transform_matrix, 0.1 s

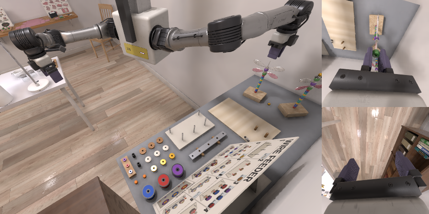R 559 -81 1087, 0 0 -100, 0 100 0, 94. L -118 717 1068, 0 0 -100, -95 32 0, 17. Base. Camera 693 727 1450, -50 -48 -72, -61 79 -10
right matrix: -1.000 0.000 0.000 0.559 0.000 1.000 0.000 -0.081 0.000 0.000 -1.000 1.087; gripper: 0.094
left matrix: -0.325 -0.946 0.000 -0.118 -0.946 0.325 0.000 0.717 0.000 0.000 -1.000 1.068; gripper: 0.017
base: 0.000 0.000 0.000

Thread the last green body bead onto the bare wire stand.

right matrix: -1.000 -0.001 0.000 0.559 -0.001 1.000 0.000 -0.081 0.000 0.000 -1.000 1.087
left matrix: -0.325 -0.946 -0.001 -0.121 -0.946 0.325 0.003 0.719 -0.002 0.002 -1.000 1.064; gripper: 0.014
